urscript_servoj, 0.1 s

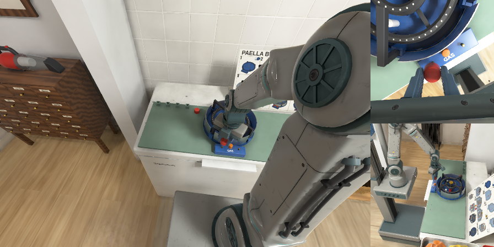R joints -15 6 -7 138 2 36 35, 373 45 97, 0 1 -100, -49 -87 -1, 29. Torso joints 506. Base. Camera -1 160 661, 62 8 -78, 13 -99 0
servoj([-0.2597, 0.1054, -0.1306, 2.4022, 0.0399, 0.6329, 0.6137])
rq_move(188)
set_torso([0.506])
set_base([0.000, 0.000, 0.0000])

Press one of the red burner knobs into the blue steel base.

servoj([-0.2611, 0.1496, -0.1300, 2.4262, 0.0357, 0.5603, 0.6261])
rq_move(255)
set_base([0.000, 0.000, 0.0001])
